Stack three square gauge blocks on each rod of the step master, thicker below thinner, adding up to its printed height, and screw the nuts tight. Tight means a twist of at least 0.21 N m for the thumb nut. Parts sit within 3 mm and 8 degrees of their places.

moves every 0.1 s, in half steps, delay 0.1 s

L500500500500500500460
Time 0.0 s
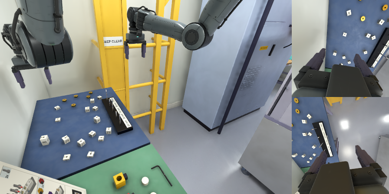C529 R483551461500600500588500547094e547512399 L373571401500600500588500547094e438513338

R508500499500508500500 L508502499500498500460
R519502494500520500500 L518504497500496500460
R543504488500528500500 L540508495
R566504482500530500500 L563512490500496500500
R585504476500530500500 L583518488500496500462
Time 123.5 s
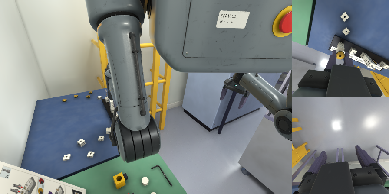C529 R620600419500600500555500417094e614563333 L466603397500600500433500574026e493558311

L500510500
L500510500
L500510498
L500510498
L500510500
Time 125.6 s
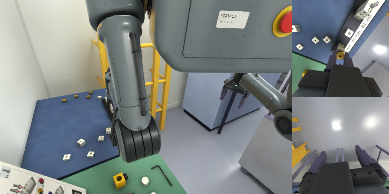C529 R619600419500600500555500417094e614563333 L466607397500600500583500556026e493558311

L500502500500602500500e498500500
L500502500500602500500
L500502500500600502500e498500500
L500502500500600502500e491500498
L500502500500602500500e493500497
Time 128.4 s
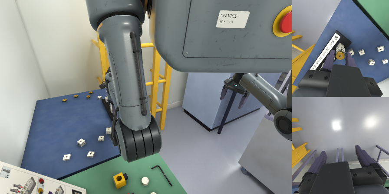C529 R620600419500600500555500417094e614563333 L467608397500600500449500414038e492558311

L500500500500410500500
L500500500500406500500
L500500500500404500500
L500500500500404500500e462500491
L500500500500404500500
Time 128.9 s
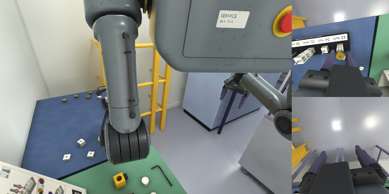C529 R620600419500600500555500417094e614563333 L467608397500600500534500406038e484558308

L500500500500404500500
L500500500500404500500
L500500500500406500500
L500500500500404500500
L500500500500404500500
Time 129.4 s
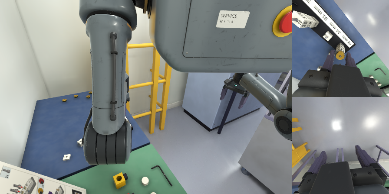C529 R620600419500600500555500417094e614563333 L467608397500600500596500471038e475558307

L500500500500418500500
L500500500500442500500
L500500500500468500500
L500500500500488500500
hold
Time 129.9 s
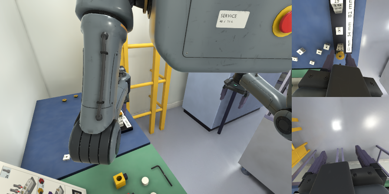C529 R620600419500600500555500417094e614563333 L466608397500600500596500527038e471558308

hold
L500500500500500500462
hold
hold
hold
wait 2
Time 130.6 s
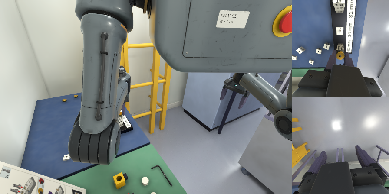C529 R619600419500600500555500417094e614563333 L466608397500600500596500527026e471558308

L500500500500510500500
L500500500500524500500
L500500500500546500500
L500500500500574500500
L500500500500590500500
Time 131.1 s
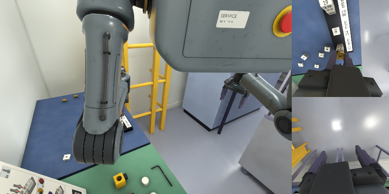C529 R620600419500600500555500417094e614563333 L466608397500600500600500491026e474558307

L500500500500596500500
L500500500500596500500
L500500500500596500500
L500498500500596500500
L500498500500596500500
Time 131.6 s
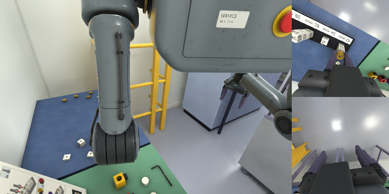C529 R620600419500600500555500417094e614563333 L466608397500600500553500415026e484558308

L500498500500596500500
L500498500498596500500
L500498500498596500500e520502508
L500498500500596500500
L500498500500582500500
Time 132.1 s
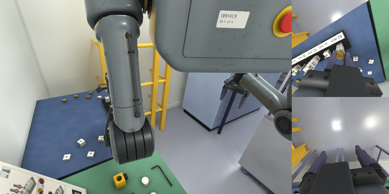C529 R620600419500600500555500417094e614563333 L466608397500600500463500407026e491558310

L500498500500556500500
L500498500500532500500
hold
L500498500500502500500
hold
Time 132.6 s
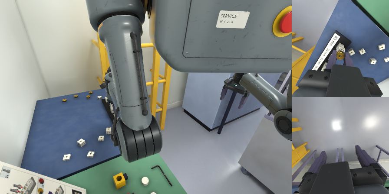C529 R620600419500600500555500417094e614563333 L466608397500600500438500421026e494558311

hold
hold
hold
hold
L500496500
hold
hold
L500496500500500500512
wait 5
L500502500500492500500
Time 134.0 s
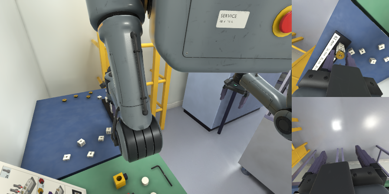C529 R620600419500600500555500417094e614563333 L466607397500600500438500421038e494558311

L500502500500478500500
L500500500500454500500
L500500500500424500500
L500500500500408500500
L500500498500406500500
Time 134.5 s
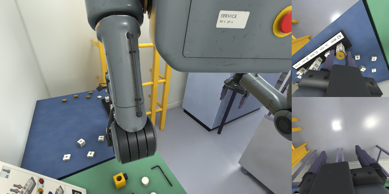C529 R620600419500600500555500417094e614563333 L466607397500600500488500401038e489558309

L500500500500404500500
L500500500500404500500
L500500500500404498500
L500500500500404498500
L500500500500404500500e461500497
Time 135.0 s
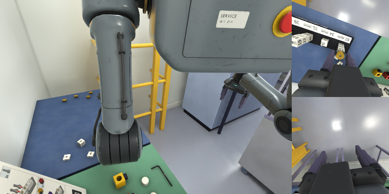C529 R620600419500600500555500417094e614563333 L467607397500600500573500431038e482558308

L500500500500404500500
L500498500500406500500
L502500502500406500500
L500500500500418500500
L498500500500442500500
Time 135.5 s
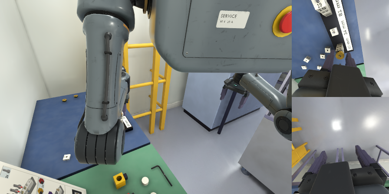C529 R620600419500600500555500417094e614563333 L466607397500600500599500513038e472558307

L500500500500468500500
L500500500500488498500
L500500500
L500500500500500500500
L500500500
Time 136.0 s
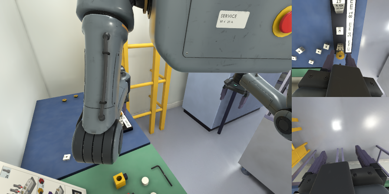C529 R620600419500600500555500417094e614563333 L466607397500600500596500527038e472558308

hold
L500500500500500500462
hold
hold
hold
L500500500
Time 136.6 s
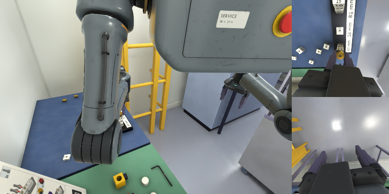C529 R620600419500600500555500417094e614563333 L466607397500600500596500527026e472558308

hold
L500500500500508500500
L500500500500524500500
L500500500500548500500
L500500500500574500500
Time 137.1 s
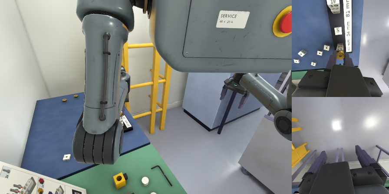C529 R620600419500600500555500417094e614563333 L466607397500600500600500508026e473558307

L500500500500590500500
L500500500500596500500
L500500500500596500500
L500500500500596500500
L500500500500596500500
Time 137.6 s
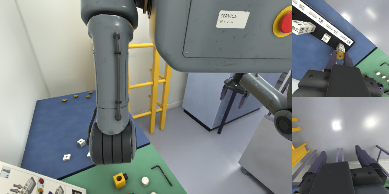C529 R620600419500600500555500417094e614563333 L467607397500600500567500426026e482558308

L500502500500596500500
L500502500500596500500
L500502500500596500500
L500502500500596500500
L500502500500596500500e522500506
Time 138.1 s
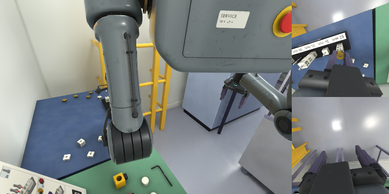C529 R620600419500600500555500417094e614563333 L467607397500600500481500402026e490558310

L500502500500582500500
L500502500500556500500
L500502500500532500500
L500502500500514500500
hold
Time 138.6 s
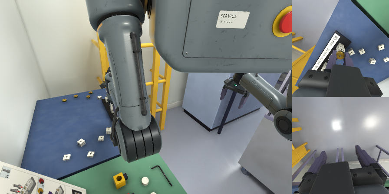C529 R620600419500600500555500417094e614563333 L466607397500600500438500422026e494558311

hold
L500502500500498500512
hold
hold
hold
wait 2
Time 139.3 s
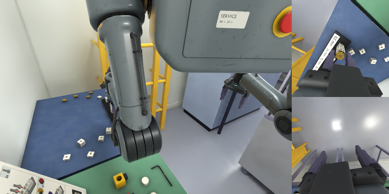C529 R620600419500600500555500417094e614563333 L466608397500600500438500422038e493558311

L500500500500496500500
L500500500500484500500
L500500500500466500500
L500500500500440500500
L500500500500416500500
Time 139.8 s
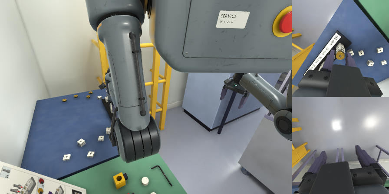C529 R620600419500600500555500417094e614563333 L467608397500600500455500411038e491558310

L500500500500406500500
L500500500500404500500
L500500500500404500500
L500500500500404500500
L500500500500404500500
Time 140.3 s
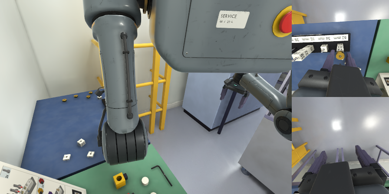C529 R620600419500600500555500417094e614563333 L467608397500600500542500409038e484558308

L500500500500404500500
L500500500500404500500
L500500500500404500500
L500500500500406500500e464500501
L500500500500408500500
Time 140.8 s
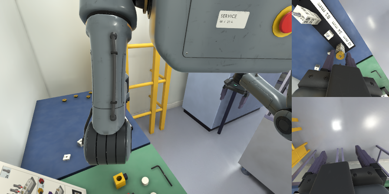C529 R620600419500600500555500417094e614563333 L467608397500600500598500480038e475558307

L500500500500430500500
L500500500500456500500
L500500502500478500500
hold
L500500500
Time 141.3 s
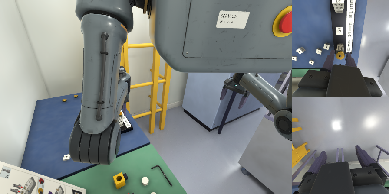C529 R620600419500600500555500417094e614563333 L466608397500600500596500528038e471558308

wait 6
L500500500500500500462
hold
hold
hold
hold
hold
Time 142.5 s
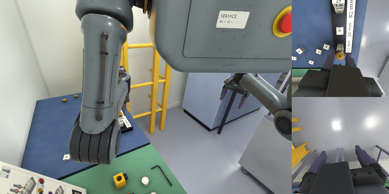C529 R620600419500600500555500417094e614563333 L466608397500600500596500527026e471558308

hold
hold
L500500500500508498500
L500500500500524498500
L500502500500548500500
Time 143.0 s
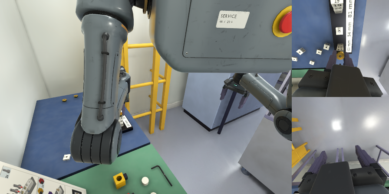C529 R620600419500600500555500417094e614563333 L466608397500600500598500519026e472558308

L500502500500574500500
L500502500500590500500
L500502500500596500500
L500502500500596500500
L500502500500596500500
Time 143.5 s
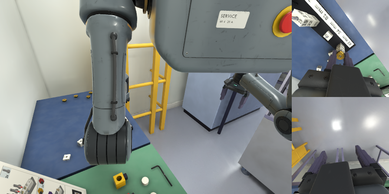C529 R620600419500600500555500417094e614563333 L467608397500600500580500440026e480558307

L500502500500598500500
L500502500500598500500
L500502500500596500500
L500502500500596500500
L500502500500598500500e524500510
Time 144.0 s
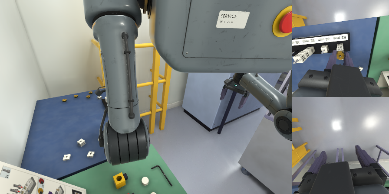C529 R620600419500600500555500417094e614563333 L467608397500600500500500400026e489558309

L500502500500598500500
L500502500500582500500
L500502500500558500500
L500502500500534500500
hold
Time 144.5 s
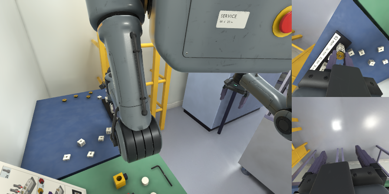C529 R620600419500600500555500417094e614563333 L467608397500600500439500421026e494558311

L500502500500502500500
hold
hold
L500502500500500500512
hold
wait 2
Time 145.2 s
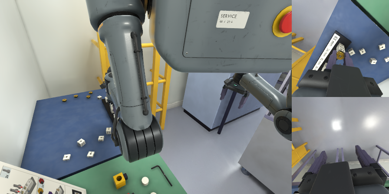C529 R620600419500600500555500417094e614563333 L467608397500600500438500422034e494558311

hold
hold
L500500500500490500500
L500500500500476500500
L500500500500454500500
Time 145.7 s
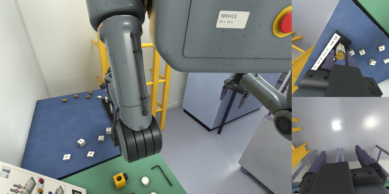C529 R620600419500600500555500417094e614563333 L467608397500600500445500417038e493558311

L500500500500426500500
L500500500500408500500
L500500500500404500500
L500500500500404500500
L500500500500404500500
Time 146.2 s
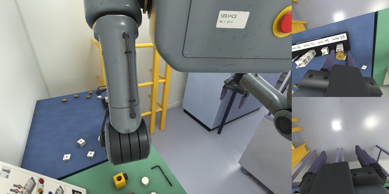C529 R620600419500600500555500417094e614563333 L467608397500600500525500403038e486558308

L500500500500404498500
L500500500500406498500
L500500502500406500500
L500500500498404500500e457500498
L500500500500404500500
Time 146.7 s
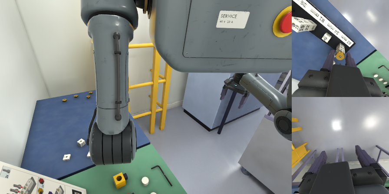C529 R620600419500600500555500417094e614563333 L467608397500600500593500462038e477558307

L500500500500404500500
L500500500500418500500
L500498500500442500500
L500500500500468500500
L500500500500488500500
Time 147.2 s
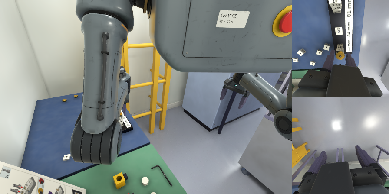C529 R619600419500600500555500417094e614563333 L466608397500600500596500526038e471558308

hold
hold
hold
L500500500500500500462
hold
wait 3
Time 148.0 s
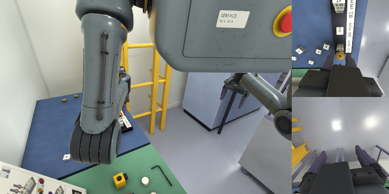C529 R620600419500600500555500417094e614563333 L466608397500600500596500527027e471558308

hold
L500500500500510500500
L500500500500524500500
L500500500500546500500
L500500500500574500500
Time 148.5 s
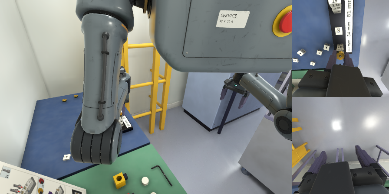C529 R620600419500600500555500417094e614563333 L466608397500600500599500514026e473558307

L500500500500590500500
L500500500500594500500
L500500500500596500500
L500500500500596500500
L500500500500596500500
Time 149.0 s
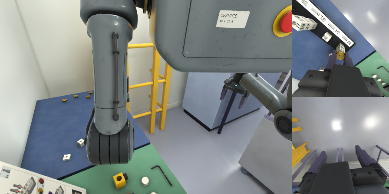C529 R620600419500600500555500417094e614563333 L466608397500600500574500433026e482558307

L500500500500596500500
L500500500500596500500
L500500500500596500500
L500500500500596500500
L500500500500596500500
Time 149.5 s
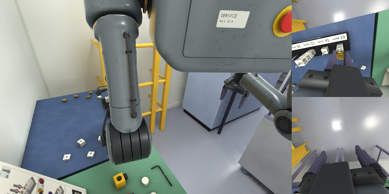C529 R620600419500600500555500417094e614563333 L466608397500600500490500400026e491558310

L500500500500582500500e516502507
L500500500500558500500
L500500500500532500500
L500500500500512500500
hold
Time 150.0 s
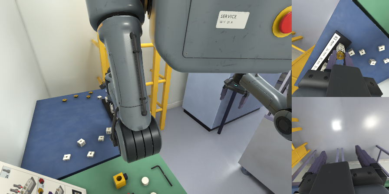C529 R620600419500600500555500417094e614563333 L466608397500600500438500421026e494558311

hold
L500500500500500500512
hold
hold
hold
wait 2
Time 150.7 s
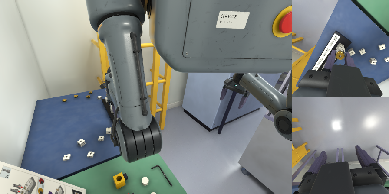C529 R620600419500600500555500417094e614563333 L466608397500600500438500422038e494558311

L500500500500492500500
L500500500500476500500
L500500500500452500500
L500500500500426500500
L500500500500410500500
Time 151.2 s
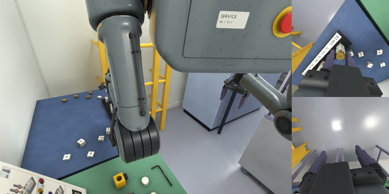C529 R620600419500600500555500417094e614563333 L467608397500600500462500407038e491558310

L500500500500406500500
L500500500500404500500
L500500500500404500500
L500500500500404500500
L500500500500404500500
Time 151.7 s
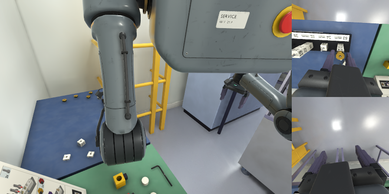C529 R620600419500600500555500417094e614563333 L467608397500600500551500414038e482558307

L500500500500404498500
L500500500500404498500
L500500500500404500500
L500500500498406500500
L500500500498418500500
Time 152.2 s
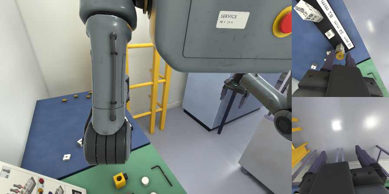C529 R620600419500600500555500417094e614563333 L466608397500600500599500489038e475558307

L500498502500442500500
L500500500500468500500
L500500500500488500500
hold
hold
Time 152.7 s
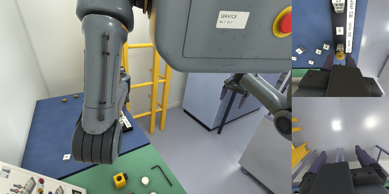C529 R620600419500600500555500417094e614563333 L466608397500600500596500527038e472558308

hold
L500500500500500500462
hold
hold
hold
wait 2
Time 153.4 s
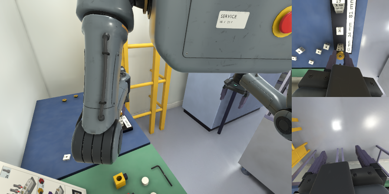C529 R620600419500600500555500417094e614563333 L466608397500600500596500527026e472558308

L500500500500508500500
L500500500500524500500
L500500500500548500500
L500500500500574500500
L500500500500590500500
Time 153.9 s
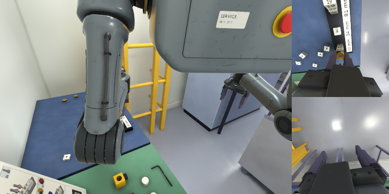C529 R620600419500600500555500417094e614563333 L466608397500600500600500500026e475558308

L500500500500596500500e526498499
L500500500500596500500
L500500500500596500500
L500500500500596500500
L500500500500596500500
